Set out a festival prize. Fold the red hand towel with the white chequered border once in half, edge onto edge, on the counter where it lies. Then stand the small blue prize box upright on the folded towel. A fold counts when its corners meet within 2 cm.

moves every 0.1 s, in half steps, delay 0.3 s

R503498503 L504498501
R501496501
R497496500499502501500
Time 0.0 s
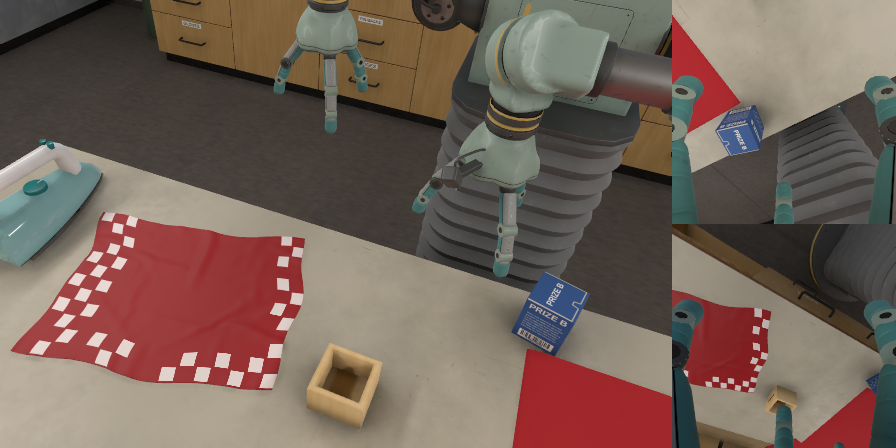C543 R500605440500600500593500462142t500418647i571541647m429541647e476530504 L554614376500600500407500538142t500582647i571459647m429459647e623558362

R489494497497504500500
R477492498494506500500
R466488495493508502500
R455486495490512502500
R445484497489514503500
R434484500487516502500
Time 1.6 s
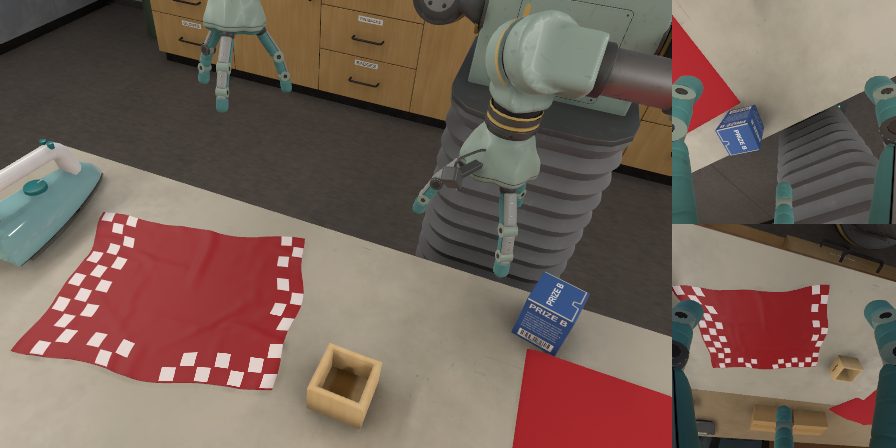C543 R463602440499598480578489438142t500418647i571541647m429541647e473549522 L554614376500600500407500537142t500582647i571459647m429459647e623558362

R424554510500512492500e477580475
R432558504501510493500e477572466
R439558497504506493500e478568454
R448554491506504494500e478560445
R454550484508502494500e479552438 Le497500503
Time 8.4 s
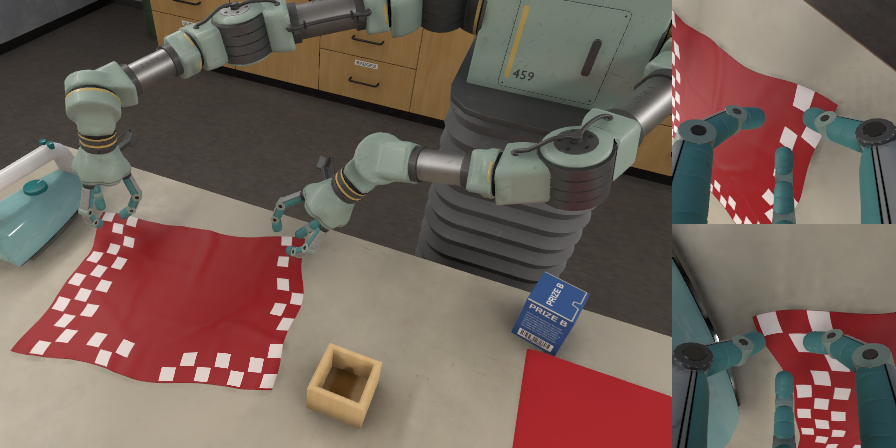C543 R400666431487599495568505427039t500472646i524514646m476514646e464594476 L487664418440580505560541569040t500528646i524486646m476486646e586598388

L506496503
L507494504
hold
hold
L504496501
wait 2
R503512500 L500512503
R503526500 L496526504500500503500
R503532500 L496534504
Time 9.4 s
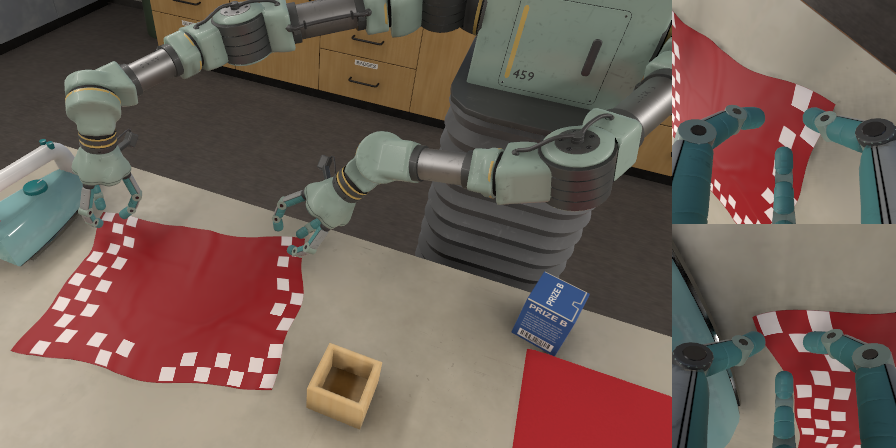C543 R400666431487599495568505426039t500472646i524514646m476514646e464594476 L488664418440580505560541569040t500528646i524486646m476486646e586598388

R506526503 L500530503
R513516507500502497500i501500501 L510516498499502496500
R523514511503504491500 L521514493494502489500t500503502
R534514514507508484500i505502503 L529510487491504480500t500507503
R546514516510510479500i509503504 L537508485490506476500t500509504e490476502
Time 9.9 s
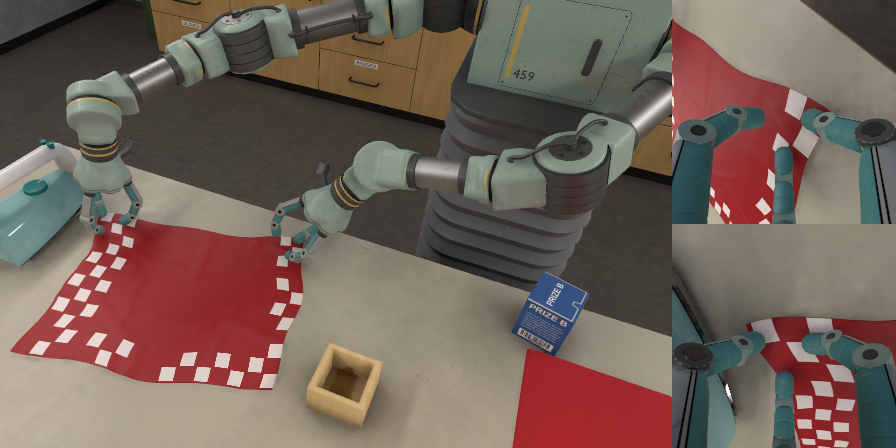C543 R399670431487599495568505426038t500472646i522513645m476514646e465596473 L487668419439579506560541569038t500525645i524486646m476486646e586601390

R554514519507512482500t500498501i510504505 L542508485490510473500t500512505e494478500
R560514522505512486500i511504505m500500501 L546508486491510472500t500514505e493484502
R561516526503512491500i511504505 L546508487491510472500t500516505e497488500
R564516526503510494500i512505504 L546510486491510472500t500517505e496494501
R564516526501510496500t500497502i512505504m499502501 L546510487491510472500t500519505e497498503
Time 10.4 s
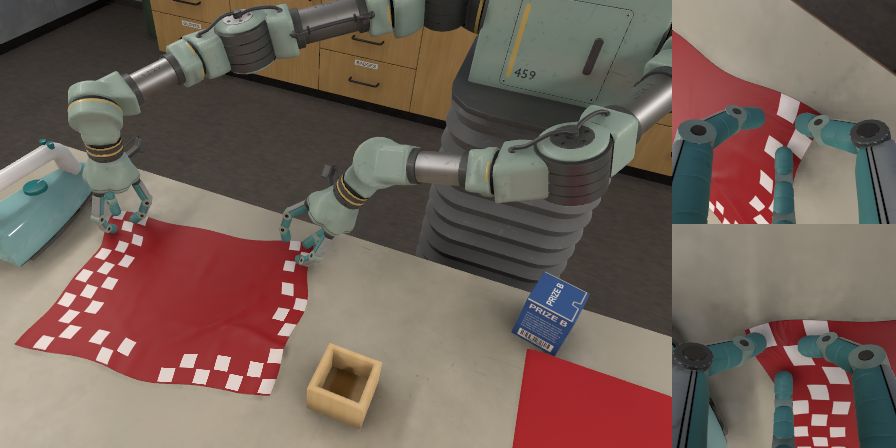C543 R406670433496600499564501423035t500474646i519512644m476513646e465596473 L492669417449586504567537565035t500520644i524486646m476486646e585597390

R564516523500512497500i513506504 L548512485491510472500t500520505e497500503
R564516523500512497500t500496502i513506504m498502502 L548512485492510473500t500521506e497500503
R567516523500512497500i513506504 L548514485494512475500t500521506e499502501
R568516522501512496500i513506504 L548514485495512473500t500521506e501500501
R568516522501512496500i514506504 L551516485495512473500t500521505e497502503
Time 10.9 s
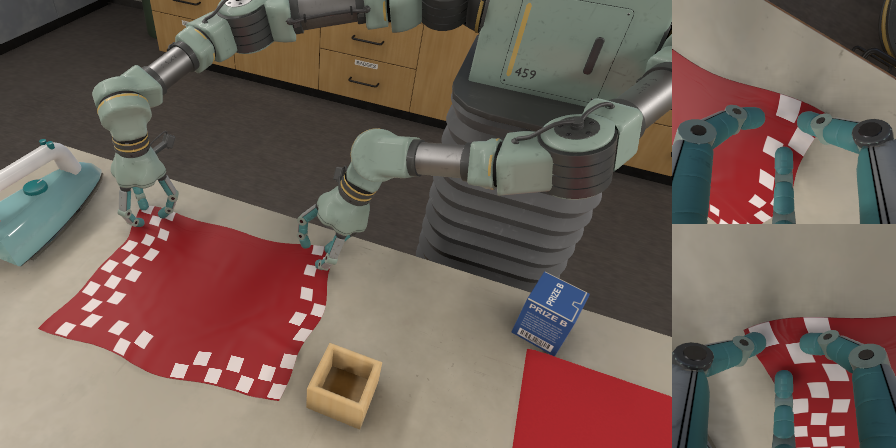C543 R418670438499600499557500418036t500474646i521512646m477514646e464594490 L502669414467595502578526557036t500523644i524486646m476486646e584594389

R568518522501510496500t500496502i514507504m497501501 L551518485497512475500t500522505e499500501
R567518523501510499500t500495502m496501501 L548518485495510476500e500506503
R560518522503510497500i514507504 L544518487497508480500t500521505e497510503
R547518518 L535518490497508483500e503514503
R531518514501504496500i515507504m495501501
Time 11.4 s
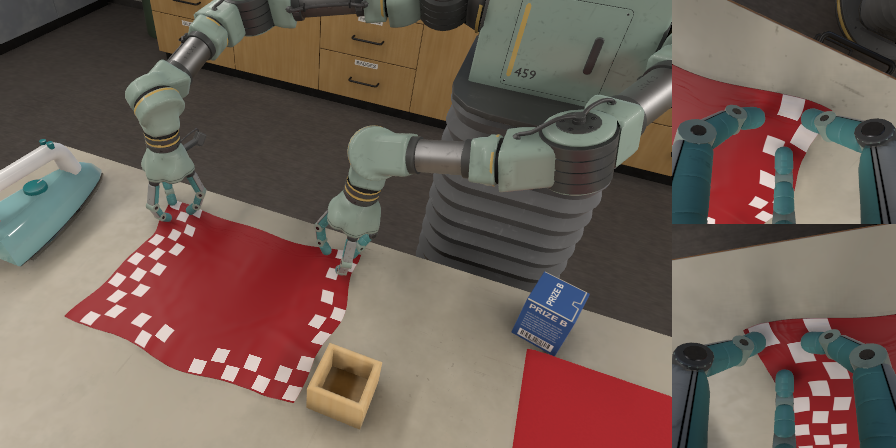C543 R430670442499600499549500413037t500473646i523513646m478514647e464590501 L511670411486599501586512549039t500526646i524486646m476486646e584592389

L515518496t500517504
R511518505t500494502 Lt500516503
Ri516507503m495501501 Lt500515503
Rm494501501 Lt500514503
R509516506t500501501i504501502m501498501 L507516498t500503502i497502500m503502500
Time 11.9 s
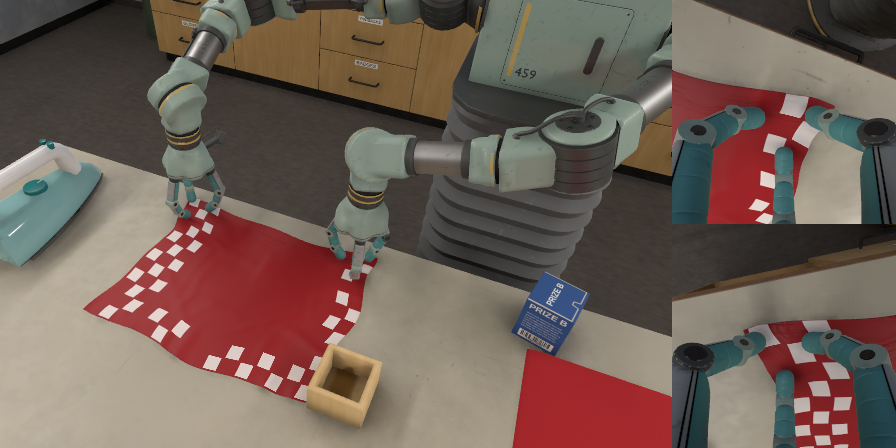C543 R438670444500600499545500411038t500473646i523514647m477514646e464588506 L517670410497600501589502545041t500530647i524486646m476486646e584592389

R510510504t500504501i498499501m503497501 L507508498497500503500t500497501i496502500m504502500
R511504503t500505500i496498500m503497500 L504502499497500506500t500495500
R510504501t500505500i496497500m504497500 L501502499496500507500t500495500i496502500m504503500
R510504501500500500500t500505500i495497500m505497500 L497502500t500495500i496502500m504503500
R510504501t500505500 L497502500497500506500t500496500i496503500m504503500
R510504501t500505500i496498500m504498500 L497502503t500496501i496503500m504503500
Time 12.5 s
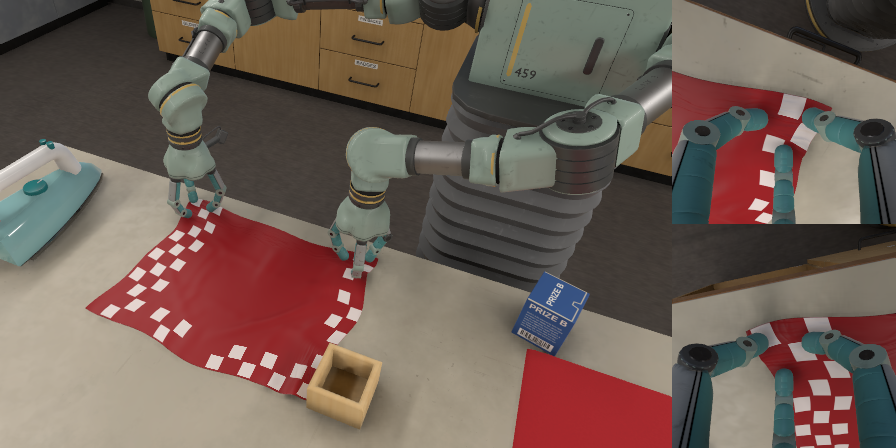C543 R439670445500600500545500411033t500476647i522513647m478512647e464587506 L518670410497600501589503545035t500526647i521488646m479487647e584592389

R508504500t500505500i496498500m505498500 L497502503497502506500t500497501i496503500m504502500
R508502500t500504500i496498500 Lt500497501i496502500m505502500
R510502498t500504500i496498500m504498500 L497502503499500504500t500496501i495502500m505502500
R510502498t500504500i496498500m504498500 L497502503499500504500t500496501i495502500m505503500
R510502498t500504500i496498500m504498500 L497502503499500504500t500496501i495503500m505503500
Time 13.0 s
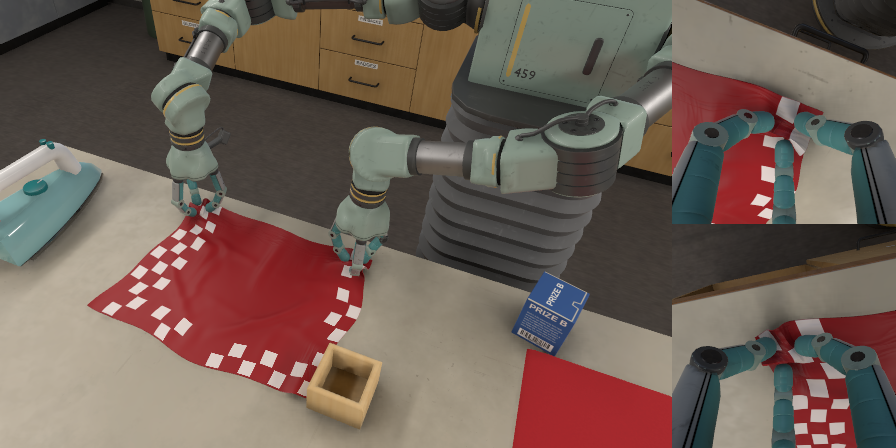C543 R440670444500600500545500411019t500484646i517509646m484508646e465587506 L517670410494600499589506545021t500518646i516491647m484491647e585592388

R508502500t500504500i496498500m504498500 L499502501499500504500t500496501i495503500m505503500
R508502500t500504500i496498500m504498500 L499502501499500504500t500496501i495503500m505503500
R508502500t500504500i496498500m504498500 L499502501t500496500i495503499m506503499
Rt500504500i496498500m504498500 L500504503t500495500i494504499m506504499
Rt500501500i495497500m505497500 Lt500500499i493504499m507505499
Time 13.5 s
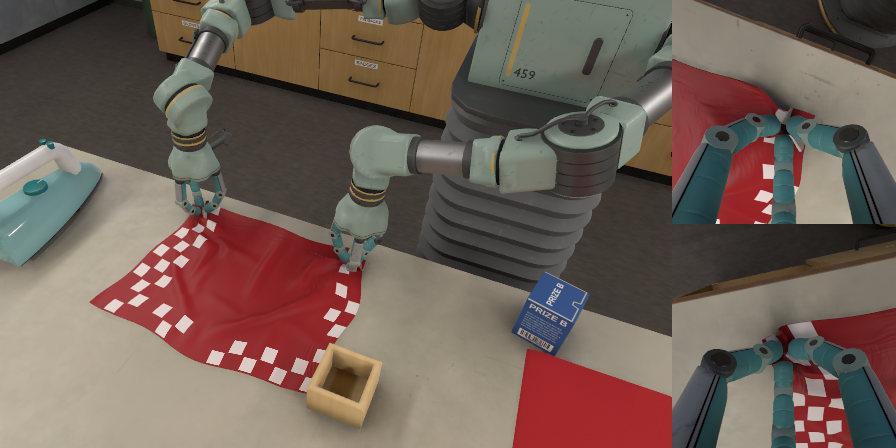C543 R441670444500600500545500411007t500490646i511506646m490505646e464587506 L516670410491600499589509545007t500511646i510494647m490494647e585592388

Rt500500499i495497499m501500499 Lt500498499i496502498m504503498
Rt500500499i494497499 L501504501t500486493i482510488m518511488
R506494503t500507497i492496496m509496496 L503494503t500476486i471516476m530517475
R503480503t500518491i479489486m522488486 L503480503t500470480i464520466m537521465
R503460503t500527483i469483473m532482474 L501460501
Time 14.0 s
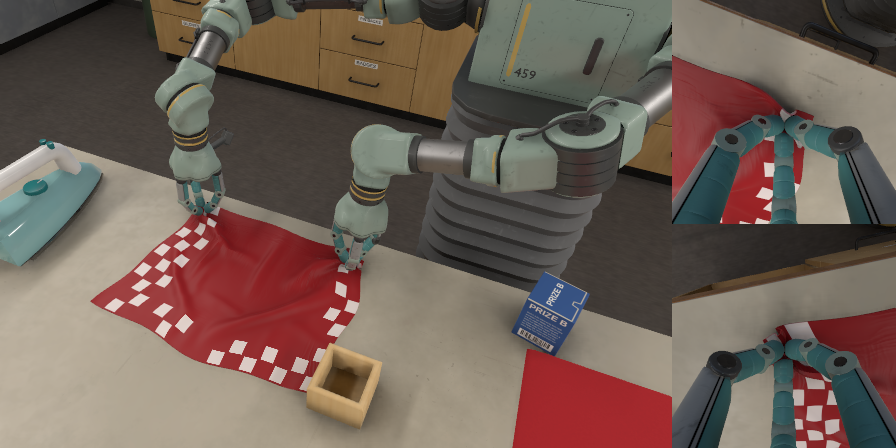C543 R441670443500600499545500411003t500490647i508504648m491504647e464587506 L515670410490599498589510545003t500510647i508496648m492496649e585592388

R504446501t500529479i466480467m535480468 L504448501
R506456503 L506458503
R506476503 L506476503
hold
hold
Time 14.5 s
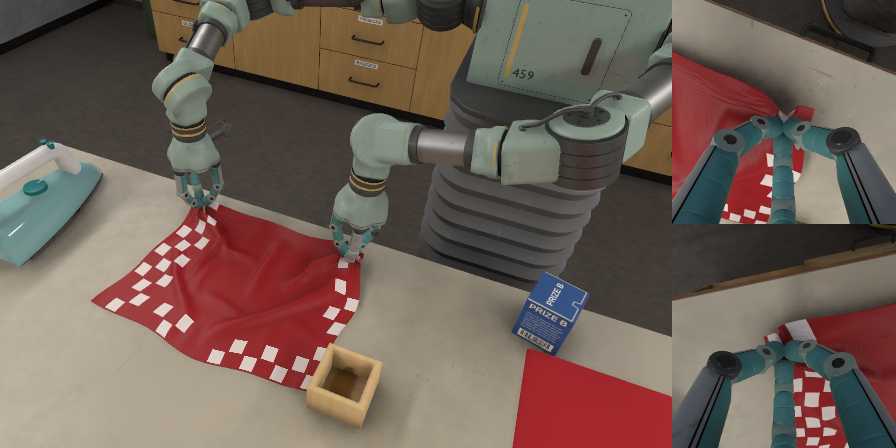C543 R442664443500600500545500411001t500492647i507504647m492505647e465585508 L515664410490599498589510545001t500507647i507495648m493495648e585588387

hold
hold
hold
hold
hold
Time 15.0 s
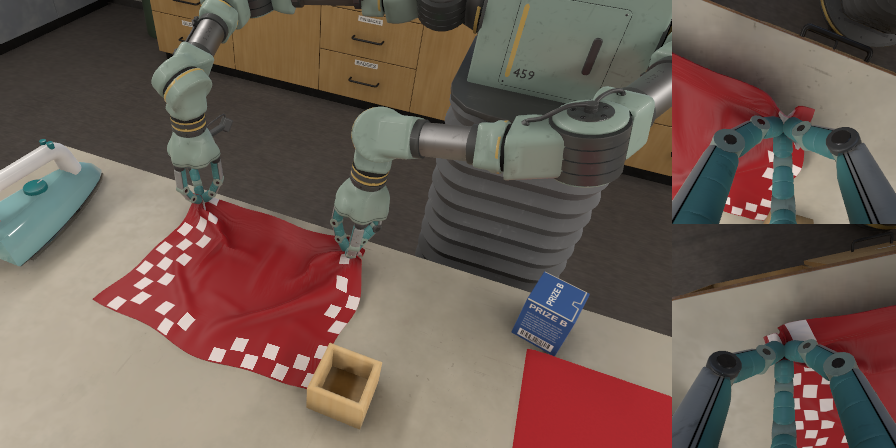C543 R442663443500600500545500411001t500492647i507504647m492505647e465584508 L515662410490599498589510545001t500507647i507495648m493495648e585587386

R501496501
hold
R499486501 L504486501500498500500
R497468503500498500500 L506468503500496497500
R493444507500496500500 L509444506501494496500
R489422511500494500500 L513424513501492496500
R485410516500492500500 L516410521501490496500e499450499
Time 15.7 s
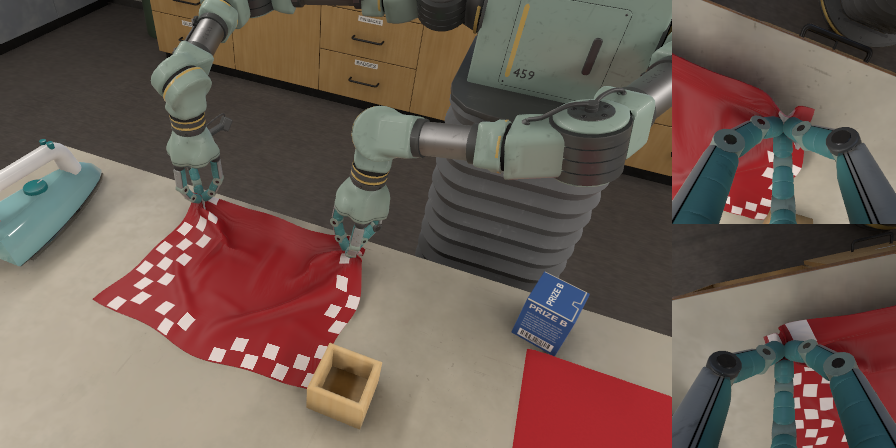C543 R441662443500600500545500411001t500492647i507504647m492505647e465584508 L515661410490599498589510545001t500507647i507495648m493495648e585586386

R486408520500492500500 L522408529501488496500t500472480
R489416520500492500500 L522416535501486499500
R492428523501494501500 L522430538500488500500
R495444520501494501500 L520446536501490501500
R497460517 L519460535501492501500
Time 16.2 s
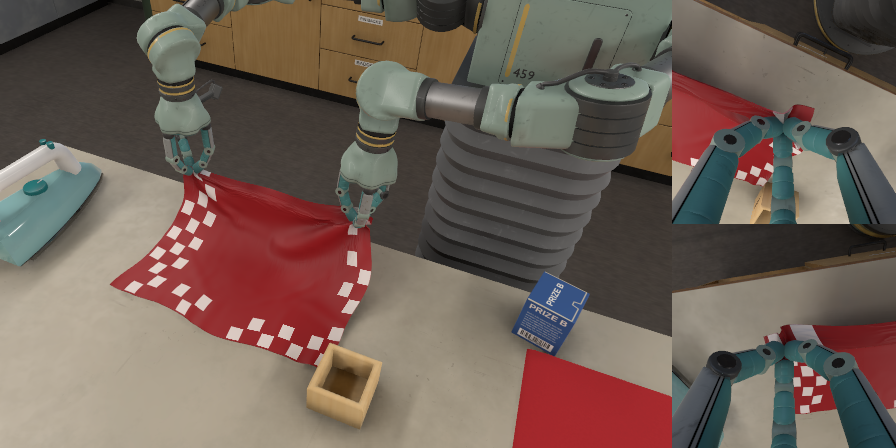C543 R439645446501600500550499413001t500492647i507504647m492505647e465580511 L517644414493600499585507552001t500507647i507495648m493495648e585576386

R497474514 L516474524
Rt500528480
R497494506500500503500 L509496506
hold
hold
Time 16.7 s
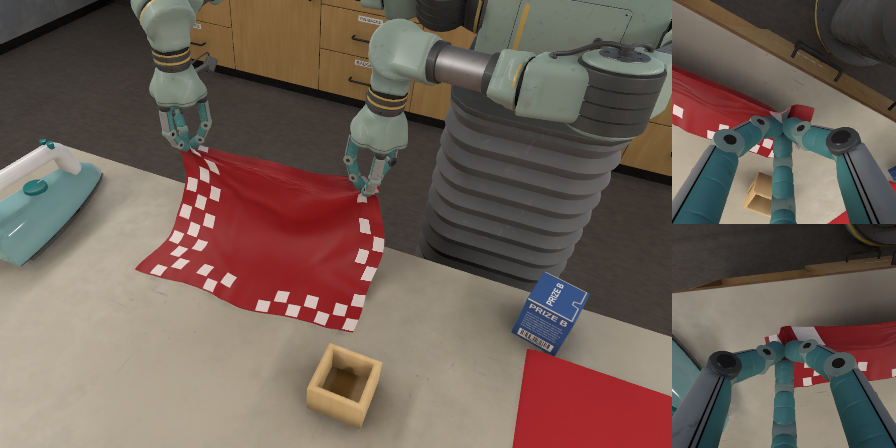C543 R438635449501600500553500415001t500492647i507505647m493505647e466577514 L520634421491600499582508557001t500507647i507495648m493494648e586569386

R499500501 L508502497
R498508487 L510510484500500497500
R497520469500498503500 L509524467501498493500
R493538446 L508542446501496490500
R489554431500498503500e483538425 L503556431503496489500
R486566425501498501500 L500566422501498490500
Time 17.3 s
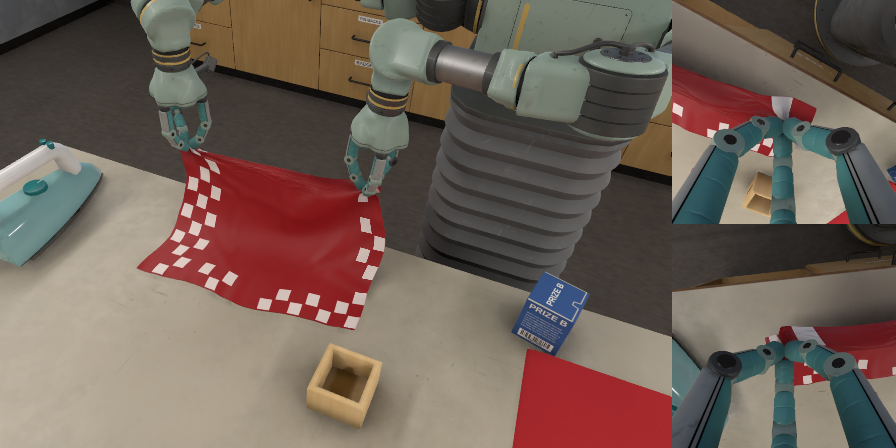C543 R438636448501600500553499415001t500492647i507505647m493505647e466577514 L520635420492600499582507557000t500507646i507495648m493494648e586569385

R483568425500498503500 L497572422500498492500
R482572430 L497576425
R482574435 L497576431499498496500
R482572444500500503500 L498572439
R485564455 L498566448
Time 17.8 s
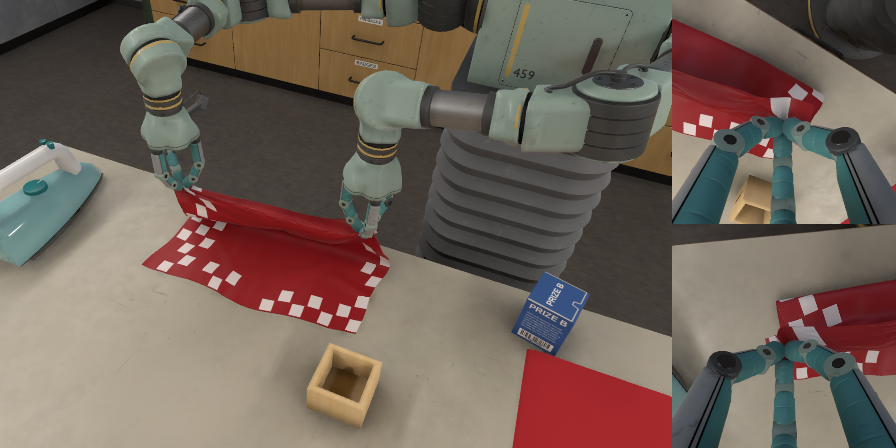C543 R436648433501600500555499416001t500492647i507505648m493505647e463585500 L519648406498600500581501559000t500507646i507495648m493494648e587575384

R487552468 L499556460
R488542478 L502546469
R491534486 L504536479
R491526492 L507528484
R494516497 L507518490
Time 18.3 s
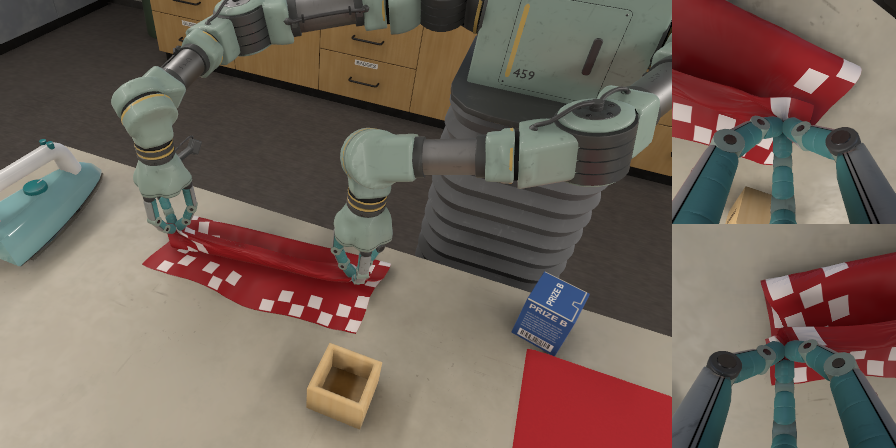C543 R433663421502600500555499417001t500492647i507505648m493505647e463594485 L517662394499600501580500559000t500507646i507495648m493494648e586585385

hold
hold
hold
R499478510500502503500 L510484498499502499500
R500456517500504503500 L510466501e500488497
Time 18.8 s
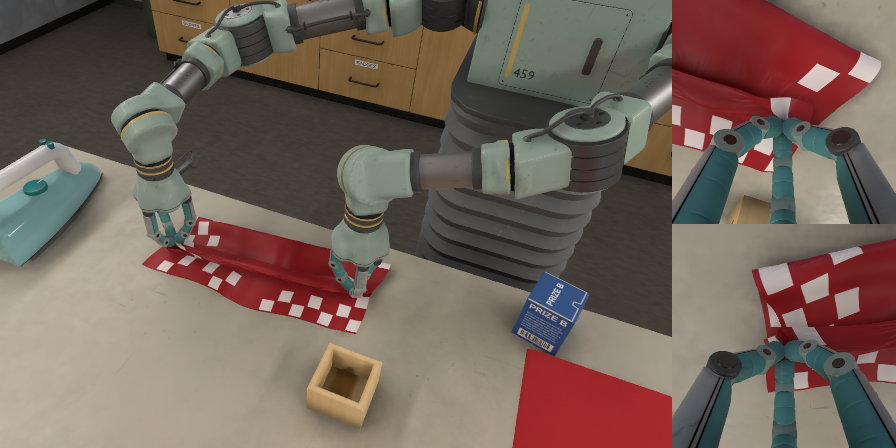C543 R433667419502600500555499417001t500492647i507505648m493505647e464597481 L516667392499600500580501559000t500507646i507495648m493494648e585589387

R508428530500506503500 L511444508500504497500
R513412541500506503500 L513434515500506497500
R519406555500506503500 L516430524
R524408565 L516434532499504499500
R528418577 L516442538
R530428584501502501500 L518450542
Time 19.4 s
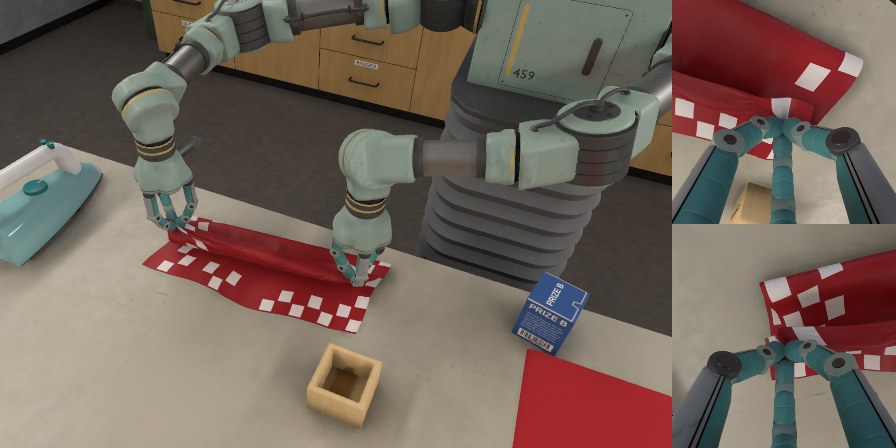C543 R434657422501600500553499415001t500492647i507505647m493505647e463592487 L516659394499600500582500558000t500507646i507495648m493494648e586584385

R533442593 L516458544
R536458596 L516464544
R533484587 L516476541
R525510572 L516486535
R515536548 L513498524
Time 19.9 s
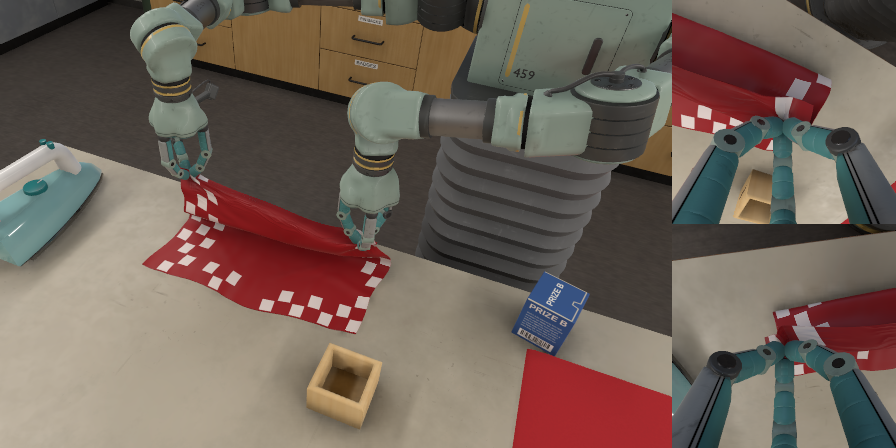C543 R440641438500600500552500415001t500492647i507505647m493505647e464581505 L519647402499600500583501556000t500507646i507495648m493494648e587575384

R508548527 L509506511
R503550511 L507510504
R499540504 L506508500
R499524501 L506504500
hold
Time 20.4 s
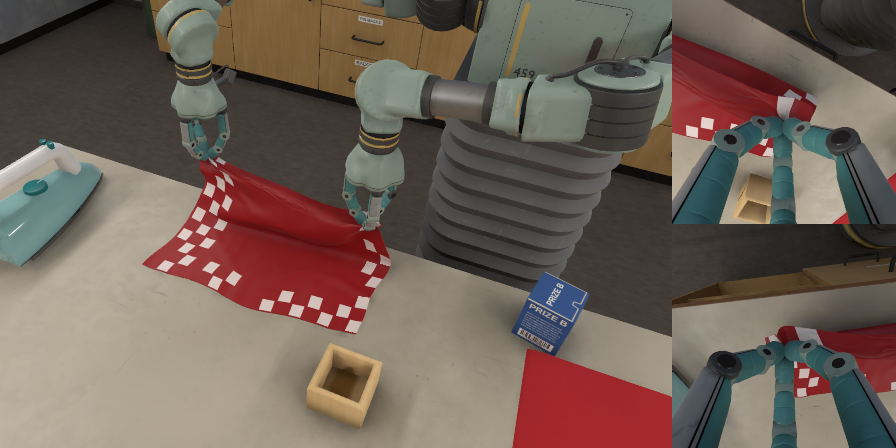C543 R445643452500600500552500414001t500492647i507505647m493505647e467575518 L521644409500600500583500556000t500507646i507495648m493494648e586573384

hold
hold
hold
hold
hold
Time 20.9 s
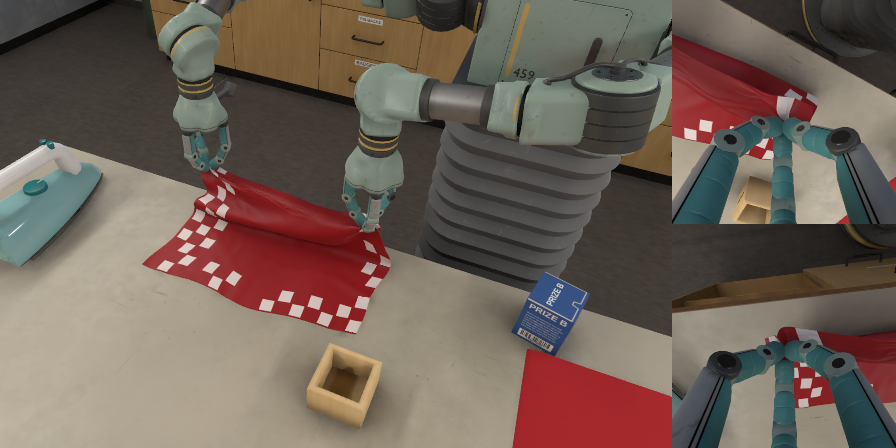C543 R445649451501600500552500414001t500492647i507505647m493505647e467576518 L521645409500600500583500556000t500507646i507495648m493494648e586574385

hold
hold
hold
R500514500 L506502494
R497530492 L505504489
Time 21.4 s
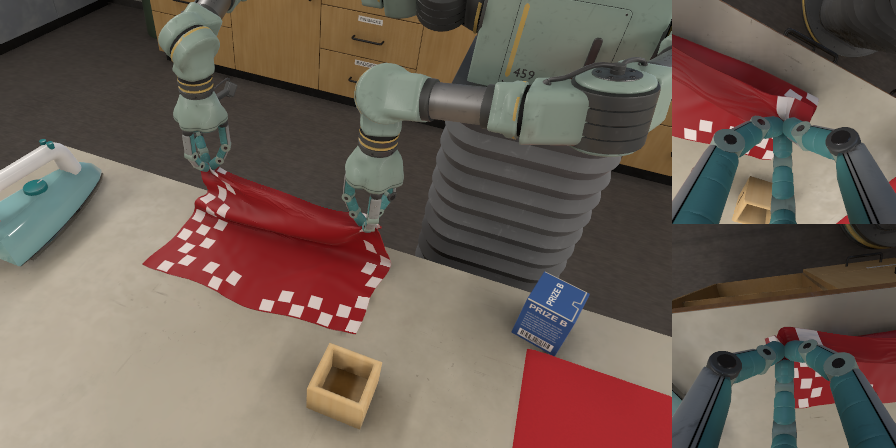C543 R445649451501600500552500414001t500492647i507505647m493505647e467576518 L521645409500600500583500556000t500507646i507495648m493494648e586574385

R488536472 L501508479
R481532451 L498510470
R473520435 L497516460
R472514428 L495524453
R471512427 L495534448
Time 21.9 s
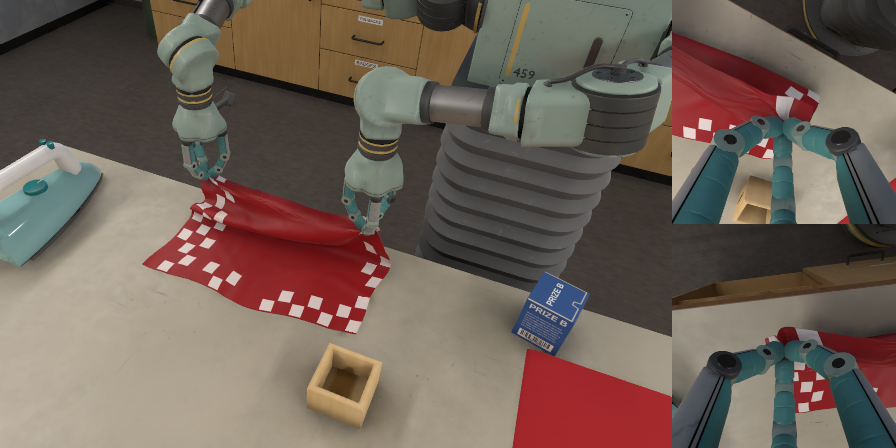C543 R444653448501600500552500415001t500492647i507505647m493505647e466578515 L520646408500600500583500556000t500507646i507495648m493494648e586574384

R472518431500502503500 L493544446
R476526438e495530425 L496554449
R481534448 L498562453
R485538461 L499562460499502501500
R488540475 L504558470
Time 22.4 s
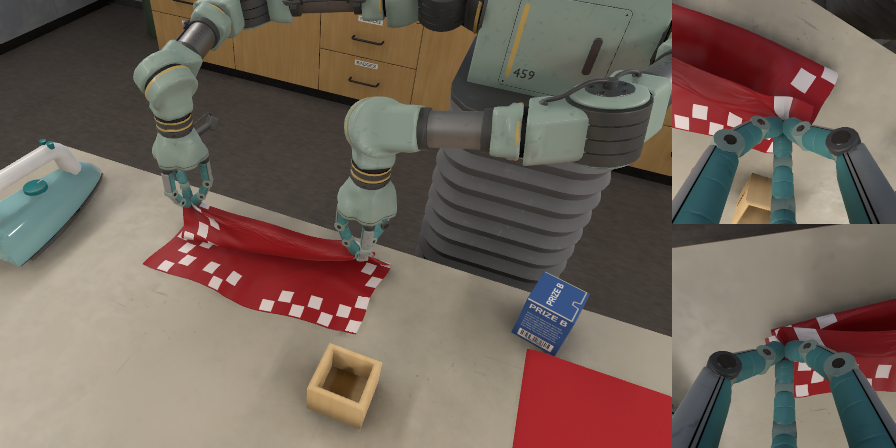C543 R438657433501600500552499414001t500492647i507505647m493505647e463587500 L517652398500600501583500556000t500507646i507495648m493494648e586578384

R491534486 L505548480e497546511
R494528492 L507538487
L507524493
L508512494
hold
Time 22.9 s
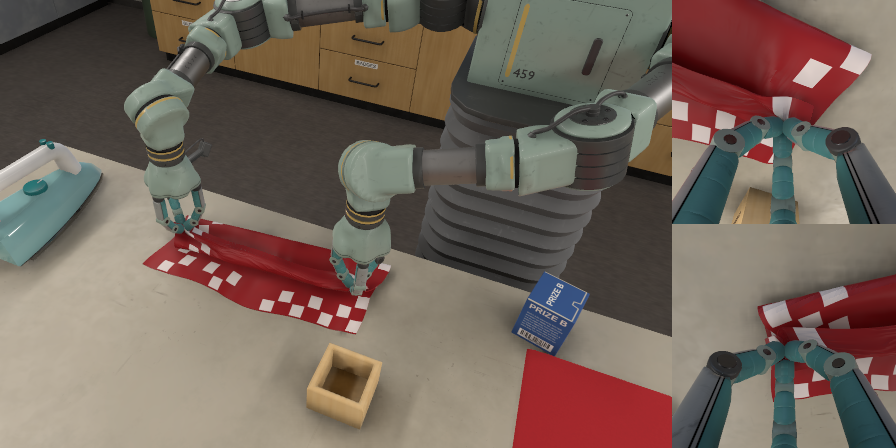C543 R436665425501600500551499414001t500492647i507505647m493505647e463592489 L516665391499600501583501555000t500507646i507495648m493494648e586587386

R497500506
hold
R497498503
R497486503
R496472499
R497464492
R495466482
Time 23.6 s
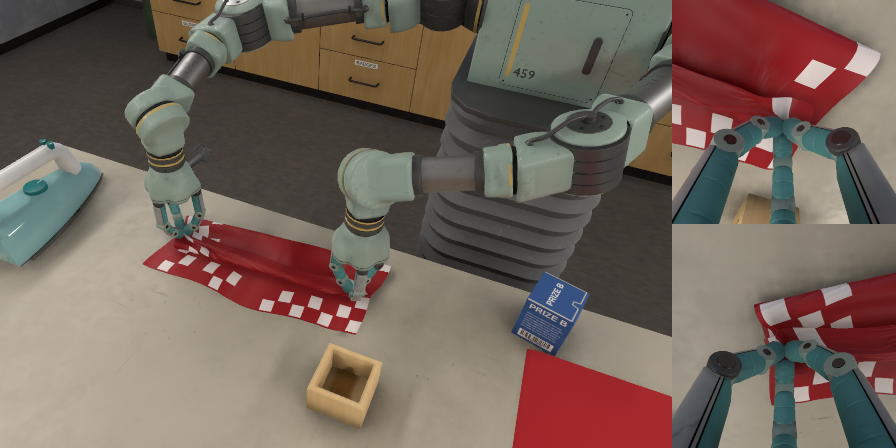C543 R436667424501600500551499414001t500492647i507505647m493505647e463593488 L516667390499600501583501555000t500507646i507495648m493494648e586590386

R494486475
R492508473
R495524479
R496526487
R499518496
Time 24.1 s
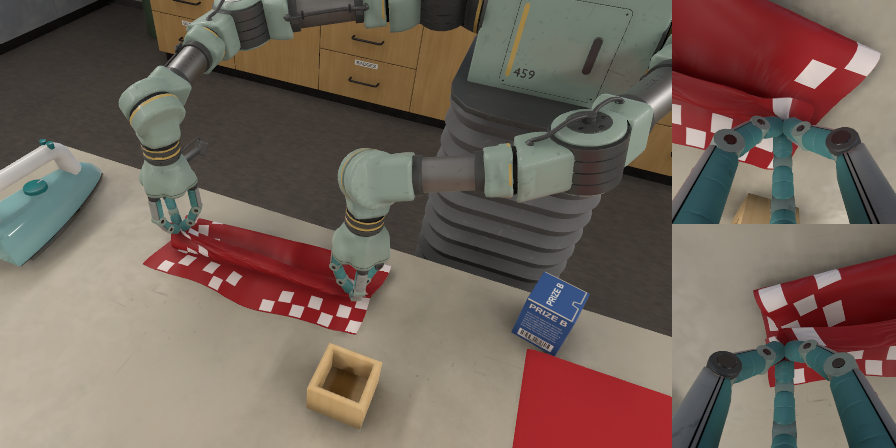C543 R435662421501600500551499414001t500492647i507505647m493505647e463591485 L516667390499600500583501555000t500507646i507495648m493494648e586590386

hold
hold
hold
Rt500527481i467480468m533480469
Rt500513490i480488482m520488483
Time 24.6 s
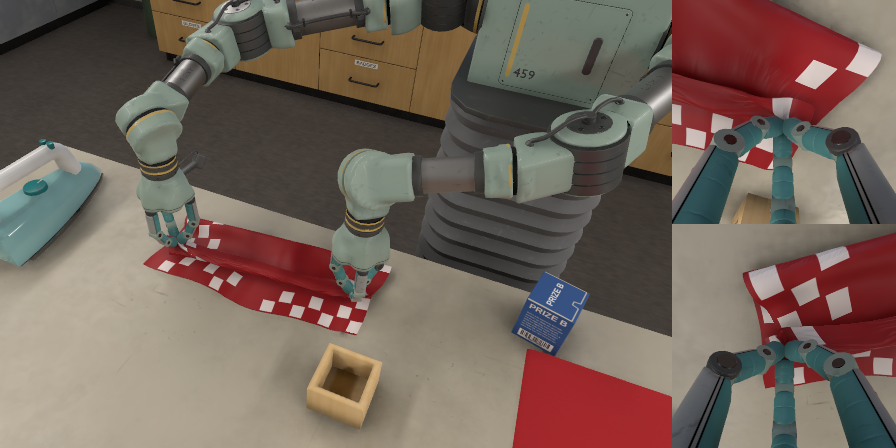C543 R435666417501600500551500414001t500492647i507505647m493505647e464594481 L516667390499600500583501555000t500507646i507495648m493494648e586590386

Rt500482500i511506498m489505498
Rt500462501i531518500m468518500
Rt500461502i537521501m463521501
Rt500470500i531518501m469518501
Rt500488499i515508499m486508499
Ri505503499
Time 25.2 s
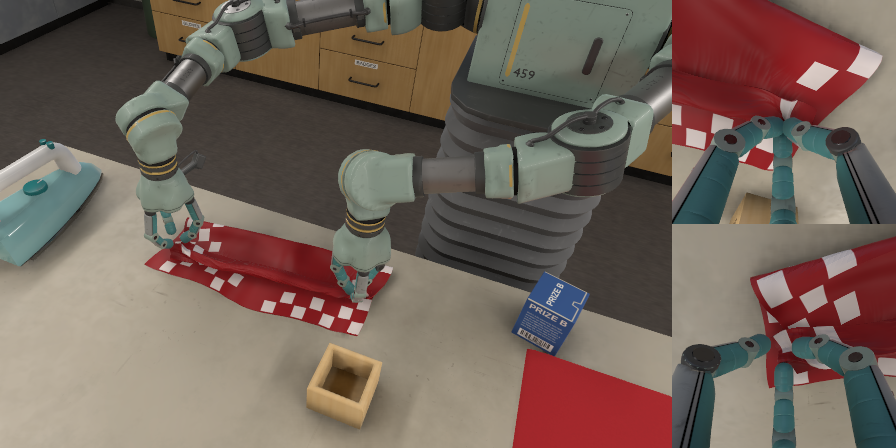C543 R434666418500600500551500414039t500469648i522513647m478513646e464594481 L517667390499600500583501556000t500507646i507496648m493494648e586590386

hold
R506498500
R506496500
R504486501500498500500
R501476501500494500500
R500468503500486500500
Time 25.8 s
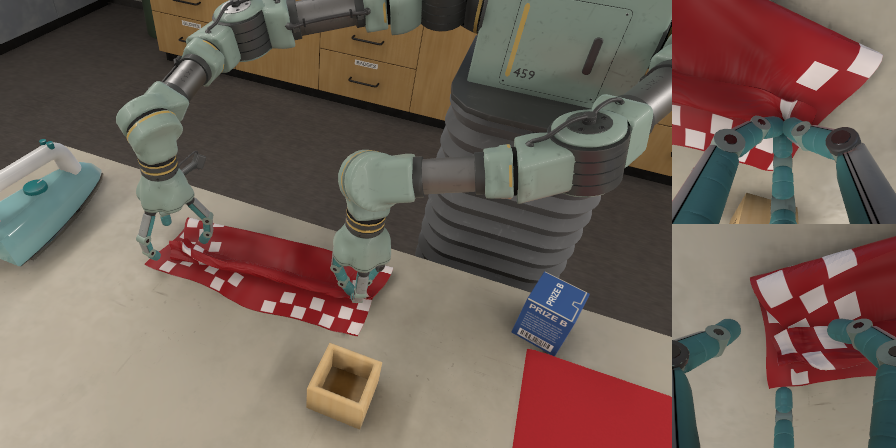C543 R434666418500600500551500414085t500450647i544525646m457525646e464594481 L517667390499600500583501555000t500507646i507496648m493494648e586590386

R499468501500476503500
R499472501500472503500
R499476501500470503500
R500482503501470501500
R500486503501470501500
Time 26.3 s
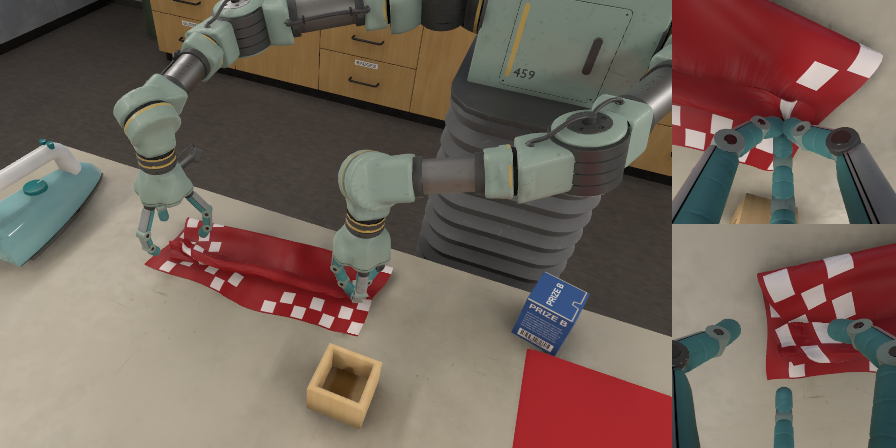C543 R434662418500600500557500418085t500450647i544525646m456525646e463592482 L517667390499600500583501555000t500507646i507496648m493494648e586590386

R500490503501470501500
R500492503501470501500
R499492501500470503500
R499492501500472503500
R499496501503472503500
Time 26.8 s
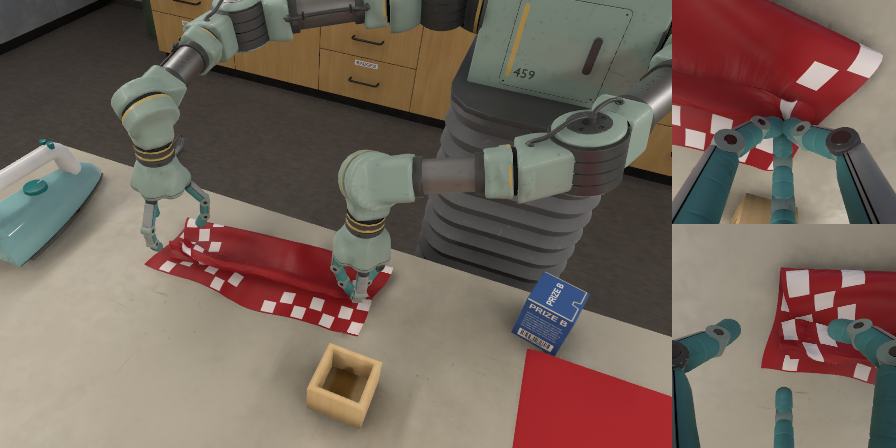C543 R433659418498600501575502433085t500450647i544525646m456525646e463590482 L517667390499600500583501555000t500507646i507496648m493494648e586590386

R500498503503470503500
R500500503503470503500
R500502503501472501500
R500508503501476501500
R501510501501480501500
